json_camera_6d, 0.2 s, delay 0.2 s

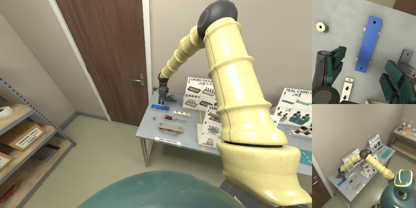R 59 -38 963, 0 73 68, 26 -66 70, 80. Camera 749, 0 -73 -68
{"arm": {"position": [0.059, -0.038, 0.963], "rotation": [-0.965, -0.179, 0.192, 0.263, -0.661, 0.703], "gripper": 0.080}}

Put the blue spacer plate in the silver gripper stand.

{"arm": {"position": [0.051, -0.031, 0.972], "rotation": [-0.971, -0.162, 0.173, 0.237, -0.665, 0.708], "gripper": 0.080}}
